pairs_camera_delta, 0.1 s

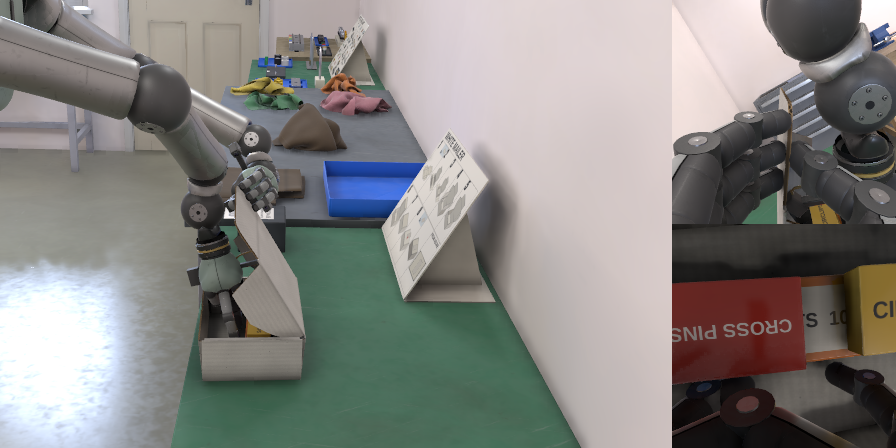R -182 193 1580, 23 95 21, 5 21 -98, 46, tips 0 -28 137, 23 -39 43, 0 36 146, -23 -40 40. L -164 -49 1594, -3 21 -98, -86 50 13, 0, tips 0 10 145, 23 -5 146, 0 -5 146, -23 -4 146. Base. Camera 758, 4 -94 -35

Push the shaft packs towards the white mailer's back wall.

R: position x=-10 y=-11 z=-1 rotation rx=-0.5 ry=-0.6 rz=+1.5 grip=+2 thumb thumb_x=+0 thumb_y=+0 thumb_z=+0 index index_x=+0 index_y=+31 index_z=-21 middle middle_x=+0 middle_y=+2 middle_z=+1 ring ring_x=+0 ring_y=+34 ring_z=-20 | L: position x=-1 y=-1 z=+0 rotation rx=+0.0 ry=+0.1 rz=+0.2 thumb thumb_x=+0 thumb_y=-23 thumb_z=-12 index index_x=+0 index_y=+15 index_z=-8 middle middle_x=+0 middle_y=+6 middle_z=-2 ring ring_x=+0 ring_y=+19 ring_z=-11 | base forward=+0 left=+0 turn_left=+0.0
